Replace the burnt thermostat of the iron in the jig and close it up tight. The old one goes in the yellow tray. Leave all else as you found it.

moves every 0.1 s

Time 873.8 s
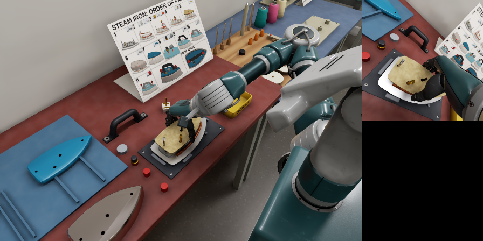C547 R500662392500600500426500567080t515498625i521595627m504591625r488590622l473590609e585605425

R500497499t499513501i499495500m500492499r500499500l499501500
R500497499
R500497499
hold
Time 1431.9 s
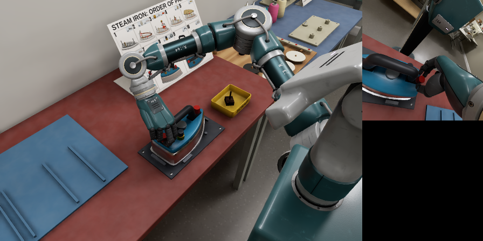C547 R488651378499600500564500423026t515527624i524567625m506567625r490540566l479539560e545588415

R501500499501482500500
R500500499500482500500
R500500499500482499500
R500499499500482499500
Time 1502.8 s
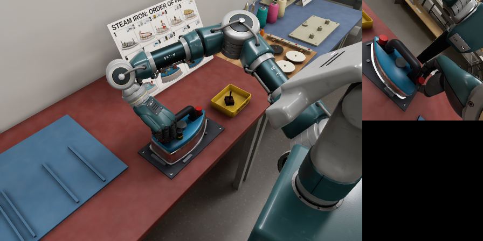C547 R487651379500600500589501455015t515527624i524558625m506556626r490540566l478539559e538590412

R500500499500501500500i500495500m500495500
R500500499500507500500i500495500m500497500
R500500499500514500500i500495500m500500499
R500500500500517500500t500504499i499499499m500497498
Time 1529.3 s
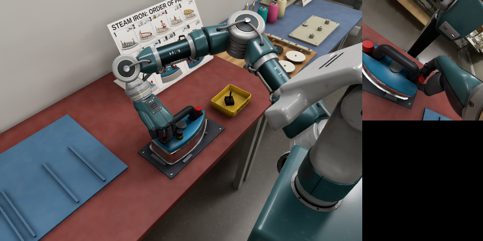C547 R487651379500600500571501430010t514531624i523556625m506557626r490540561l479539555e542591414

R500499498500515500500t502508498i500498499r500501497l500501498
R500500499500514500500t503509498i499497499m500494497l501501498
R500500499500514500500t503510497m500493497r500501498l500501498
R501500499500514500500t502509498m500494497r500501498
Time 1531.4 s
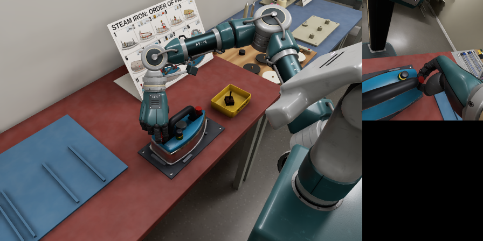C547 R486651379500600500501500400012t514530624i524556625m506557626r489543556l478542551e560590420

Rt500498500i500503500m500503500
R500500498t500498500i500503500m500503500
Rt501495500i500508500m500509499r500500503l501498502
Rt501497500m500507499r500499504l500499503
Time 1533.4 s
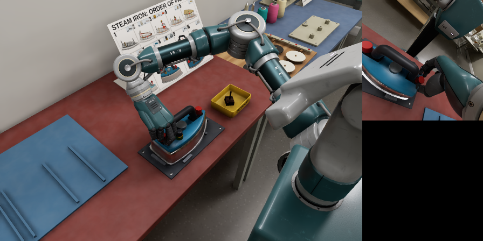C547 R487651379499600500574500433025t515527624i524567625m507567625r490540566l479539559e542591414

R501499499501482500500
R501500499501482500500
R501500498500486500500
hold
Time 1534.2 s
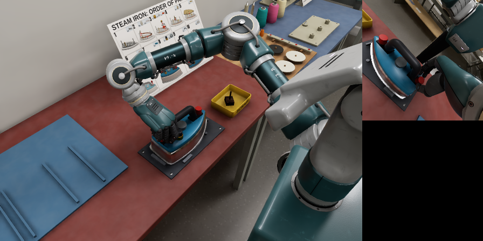C547 R487651379499600500589500454022t515528624i524565625m507564625r490540566l479539559e538591412

Rt500502500i500496500m500495500
Rt500499500i500496500m500495500
Ri500496500m500495500
Ri500496500m500495500
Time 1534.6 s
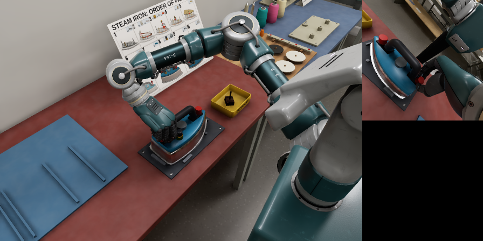C547 R487651379499600500589500454017t515527624i524560625m507559626r490540566l479539559e538591412

Ri500496500m500499500
Ri500496500
R500500499500503500500i500495500
R500500499500509500500i500495500
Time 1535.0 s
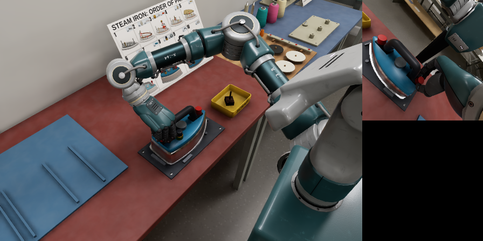C547 R487651378499600500587500451015t515527624i524555626m507558626r490540566l479539559e538591412

R500500499500513500500i500495500
R499500500501514500500t500506499i499498499m500497499
R499501499501514500500t501511498i499497498m499495498r500500498l500500498
R499501499500514500500t500506500i500498500m500495500r500501500l500499500
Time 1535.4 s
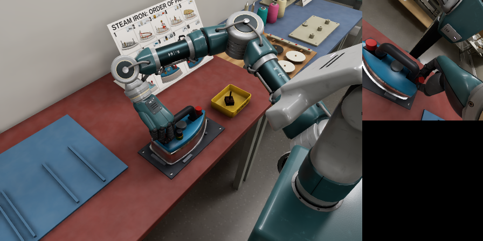C547 R487651379500600500575501434009t515531624i524553625m506558625r490540565l479539558e541591414

R499500499500514500500t500500501i500499500m500499500
R500500498500515500500t501504499i499497499m500497498r499500500
R500500498500515500500t501509497i498495497m499495496r500500497l500501498
R500500498500514500500t501508498m500496498l501500497e510498504
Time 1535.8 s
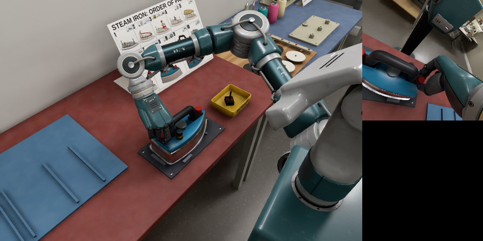C547 R487651379500600500559500419009t514531624i524553625m506558625r490541564l479539558e545592416

R500499498500514500500t502507498i499497499m500496498r500500497l501501497
R500499498500514501500r500500497l501501498
R500500498500514501500l500500498
R500499498500514500500r500500497l500500498
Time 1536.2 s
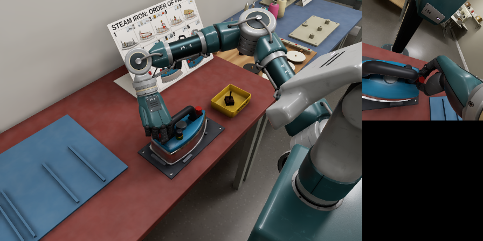C547 R487651379500600500540500409009t515531624i524553625m506557625r490541561l479540555e550591418

R500499498500514500500
R500500498500515500500r500501497l500501498
R500500498500515500500
R500499498500514500500
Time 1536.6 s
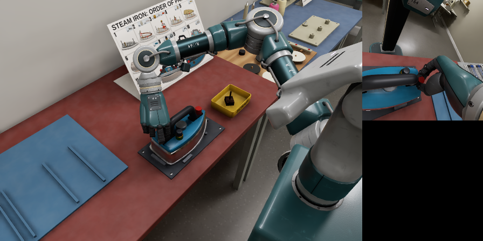C547 R486651378500600500520500402009t515531624i524553625m506557625r490541558l479540553e555591419

R499499498500514500500r500501498l500501499
R499500499500514500500
R500500499500511501500t501509498i499496498l500501499
Rt501507498r499501499
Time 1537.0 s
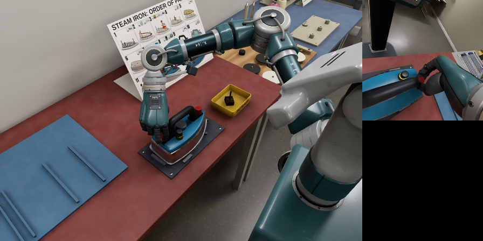C547 R486651378500600500502500400009t515531624i524553625m506557625r490542556l478542551e560591420

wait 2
Rt501504499i499498499m500498499
Rt500501500i500500501m500501500
Rt500499500i500501500r501500500
Rt500498500i500502500m500502500
Rt500498500i500502499m500503500
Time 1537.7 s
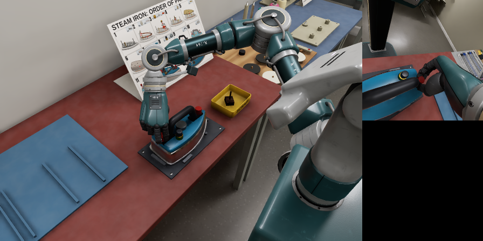C547 R486651379499600500502500400013t515529624i524555625m506559625r490543556l478542551e560591420

Rt500497500i500503500m500503500
Rt500495500i501512500m500507500r500498503l501498502
Rt500497500i501514500r500498506l501498503
Rt501500500i499509500l500498506
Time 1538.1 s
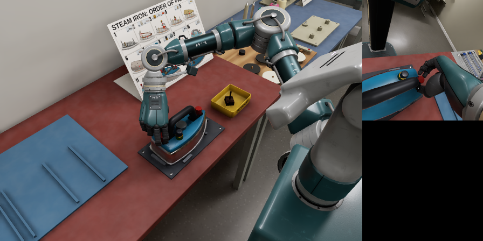C547 R486651378499600500502500400026t515525624i525567625m506566625r491541560l479540554e560591420

Ri499502500
R500499499500496500500t500501500r499500502l500500503
R500499498500489500500r499500502l500500502
R500500498501484500500r500500502e485498496
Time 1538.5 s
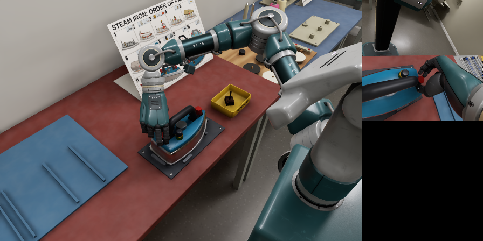C547 R486651378499600500513500401026t515526624i524567625m506566625r490541564l478539558e558591420

R500500499501483500500r500500502l500500502
R500499499500482500500r500500502
R501499499500482499500
R501500499500482499500
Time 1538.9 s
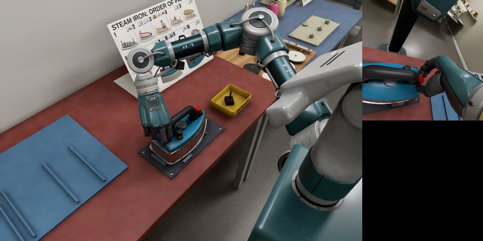C547 R486651379500600500539500408026t515526624i524567625m506566625r490541566l478539560e551591418

R500500498500482500500
R500499498501483500500
R501499499501483500500
R501500499500482500500
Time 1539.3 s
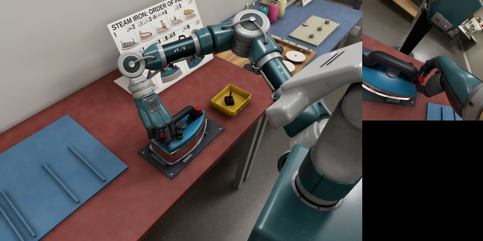C547 R486651379500600500562500421026t515526624i524567625m506566625r490541566l478539560e545591416

R500500499500482500500
R500500498501482500500
R501499498501482500500
R501499498500482499500e488497493
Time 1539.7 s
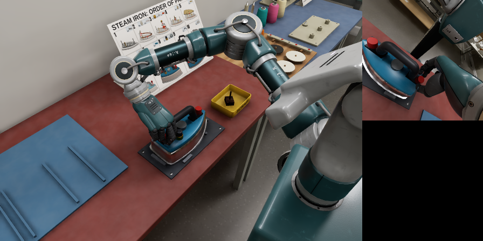C547 R486651378499600500581501441026t515526624i524567625m506566625r490541566l478539560e540592414

R500500499500483499500
R500500499500487500500
R500500499500493500500
hold
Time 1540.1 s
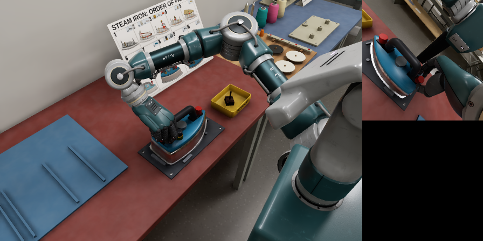C547 R486651378500600500589500455026t515526624i524567625m506566625r490541566l478539560e537591412

hold
Rt500502500i500498500m500498500
Rt500504500i500496500m500496500
Rt500504500i500496500m500496500
Rt500504500i500496500m500496500
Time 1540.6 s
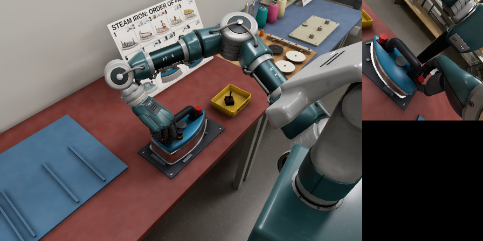C547 R486651378500600500589500455018t515529624i524563625m506562625r490541566l478539560e537591412

Rt500499500i500495500m500496500
Rm500496500
Ri500495500m500495500
Rt500503500i499499500m500499500
Rt501508499i499498499m500498499r500500499l501500498
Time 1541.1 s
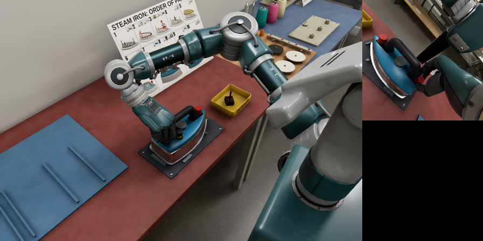C547 R487651378500600500589500455016t515528624i524559626m507559626r490541566l478539560e537591412

Rt501512497i499496498m499497497r500500497
R500499499501501500500i499494498m499495497l501500497
R501499499501506500500r500500497
R501499499500512500500t500507498m500496499r500500497l501500497
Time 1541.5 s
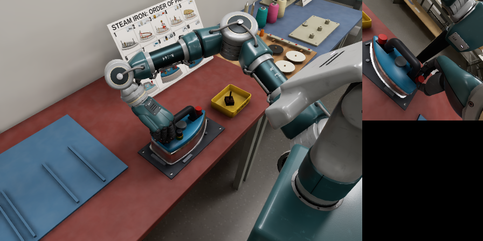C547 R486651379500600500587500451013t515531624i524560625m506558624r490540563l479539557e537591412

R501499499500514500500
R500500499500514500500r500500497l500500498
R500499498500514500500t502507499l500500498
R500499498500515501500
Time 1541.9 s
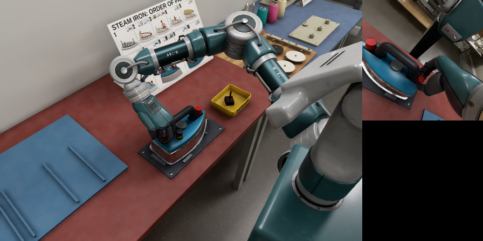C547 R486651379501600500575500434013t514531624i524559625m506558625r490540559l479539554e541591414

R500499498500515501500t503508498i499496499r500501498l500501498
R500499498500514500500
R500500499500514500500
R500500499500514500500t502508498m500497499r500501499l500501499
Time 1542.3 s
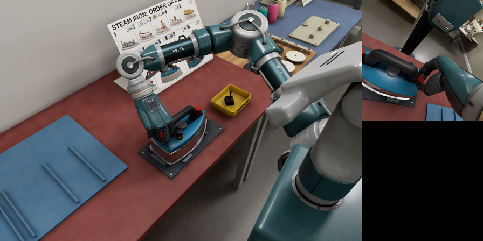C547 R486651379500600500559500419013t515531624i524559626m506558625r490541557l479540552e545592416

R500499498500514500500
R500499498500514500500
R501499498500514500500
R501499498500515500500e513497503
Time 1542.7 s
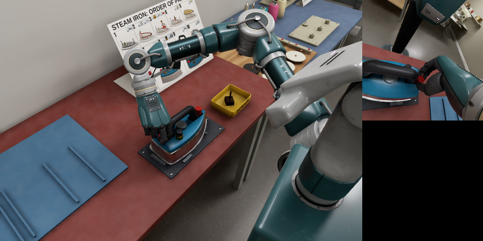C547 R486651379500600500540500409013t515531624i524559625m506558625r490542557l478541551e550592418

R500499498500515500500
R500499499500514501500
R500500499500514501500
R500499499500514500500m500498499r499501499
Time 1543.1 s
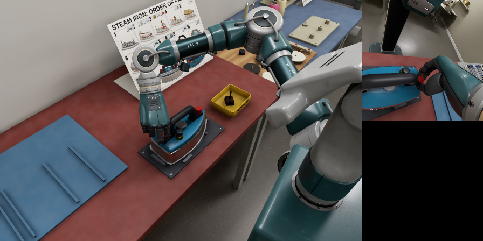C547 R486651379500600500520500402013t514531624i524559625m506558625r490542557l478541551e555591419

R500499499500514500500
R500500498500513500500i499495498
R501500498500508500500
R500499498500503500500
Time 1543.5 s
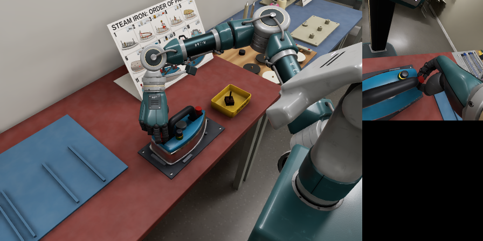C547 R486651379500600500502500400013t514531624i524559625m506558625r490543556l478541551e559591420

R500499498
hold
Rt502507498i499497499
Rt501502500i500499500m500499500
Rt500499500i500501500m500501500
Rt500499500i500501500m500502500
Rt500499500i500502500m500502500
Rt500498500i500503500m500503500
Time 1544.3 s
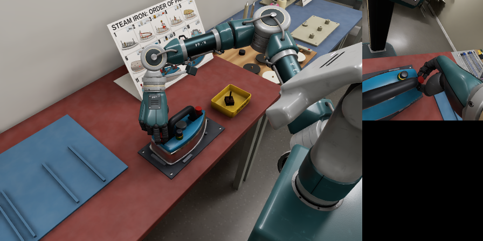C547 R486651378500600500502500400017t514528625i524561625m506560625r490543556l478541551e560591420

Rt501496500i500506500m500506500r500499501l500499501
Rm500506500r500499504l500499504
Rt501500500l500499503
Rm500502500r500499507l501499506
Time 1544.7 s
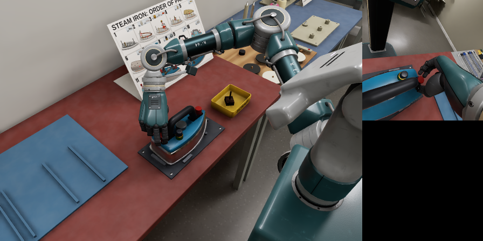C547 R486651378500600500502500400026t515525625i524566625m506566625r490541560l478540555e560591420

R501500499501499500500l501499504
R501500499501493500500r500499504l501499504
R500500498500486500500r500500502
R500500498500482500500
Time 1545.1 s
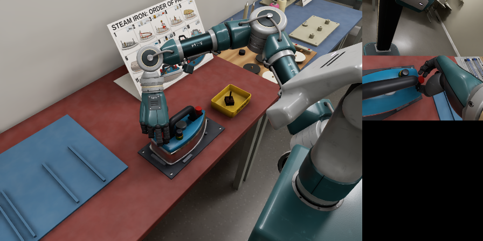C547 R486651378500600500516500401025t515526625i524566625m506566625r490540565l479539559e557591420

R500500499500482500500
R500499499500482500500
R501500499500482500500
R501500498500482500500
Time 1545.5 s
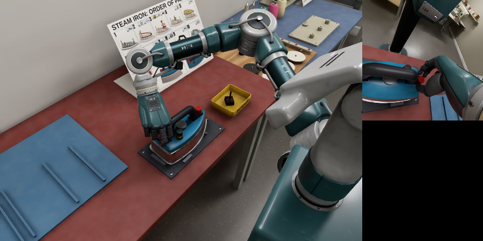C547 R486651379500600500542500409025t515526625i524566625m506566625r490541566l479539560e551592418

R501500498501482500500e485498494
R500500498501483500500
R500499499500483500500
R501500499500482500500
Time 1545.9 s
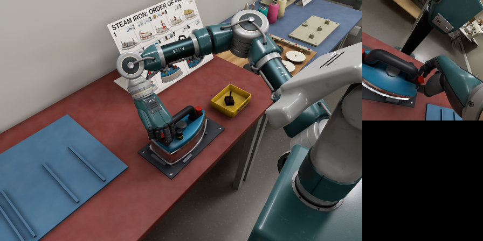C547 R486651378499600500564500423025t515526625i524566625m506566625r490541566l479539560e545591416

R501500499500482500500
R500500498501482500500
R500499498501482500500
R500499498501482500500
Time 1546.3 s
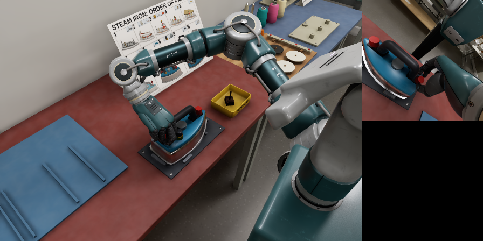C547 R486651378499600500583501444025t515526625i524566625m506566625r490541566l479539560e540592413

R501500499500484500500
R501500499500490500500
hold
hold
Rt500504500i499497500m500498500
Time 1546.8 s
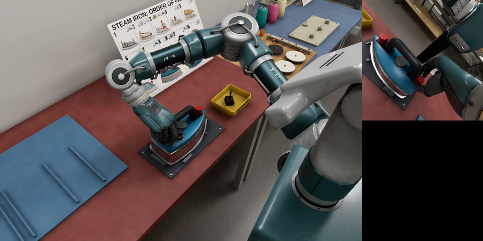C547 R487651378499600500589501455025t515526625i524566625m506566625r490541566l479539560e537592412

Rt500506500i499495500m500496500
Rt500506500i500495500
Rt500500499i500495500m500496500
Rt500500499i500495500m500496500
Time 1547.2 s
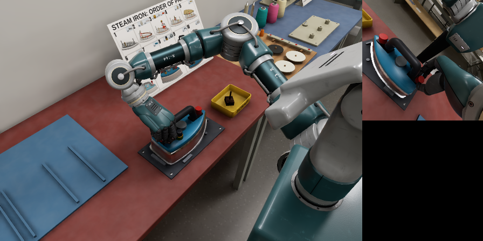C547 R486651378499600500589501454017t515529625i524561625m506562625r490541566l479539560e537592412

Ri500495500m500496500
R500500499500501500500i500500499m500496500
R500500499500506500500i500501499m500496500
R500500499500512500500m500495500
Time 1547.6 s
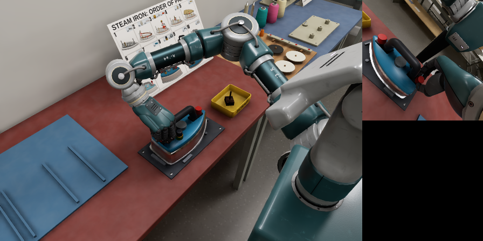C547 R487651378499600500587500451015t515529624i524559625m506558625r490540566l479539560e538592413

R500500499500514500500t501504499i500497500m500499499e507498503
R500500499500514500500t501506499i499496500r500500497l500500498
R500499499500514500500t501506499i499496499m500499498
R500499499500514500500t501506499i499496499m500497499r500500497l501500497
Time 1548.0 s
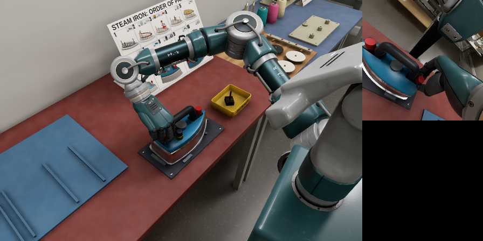C547 R487651378500600500575500434013t514530624i524558625m506558625r490540564l479539558e541591414

R500499498500515500500t501506499r500500497
R500499498500515500500t502506499l501501497
R500499499500514500500r500500497
R500499499500514500500i499496498l500500498
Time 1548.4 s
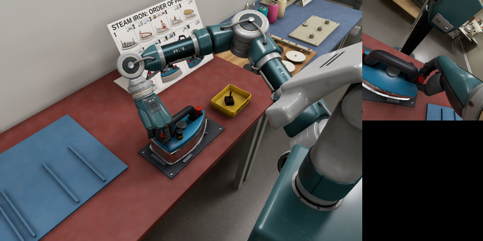C547 R486651378500600500559500419012t514531624i524558626m506557625r490541560l479540555e545592416

R500500498500514500500r500501497l500500498
R500500498500514501500
R500499498500514501500
R500499498500515500500r500501499l500501499
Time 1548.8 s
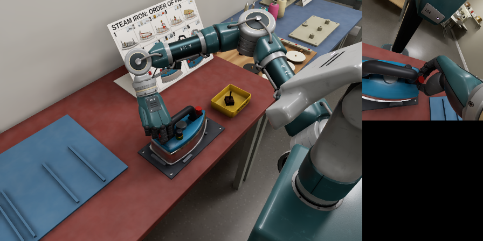C547 R486651378499600500540500409012t514531624i524558625m506557625r490541558l479540553e550592418

R500499498500515500500
R500499499500514500500
R500499499500514500500
R500500498500514500500t503507498i499495499r500501499l500501499e512496502
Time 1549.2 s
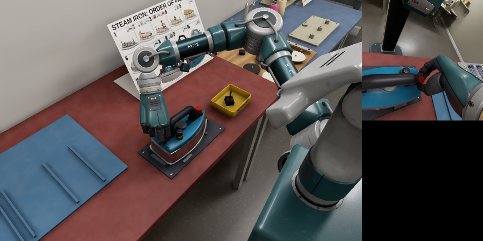C547 R486651378500600500520500402012t513531624i524558625m506557625r490542557l479541552e555592420

R500500498500514500500t504508498
R500499498500513500500t504510497m500496498
R500499499500509500500i499495498
hold
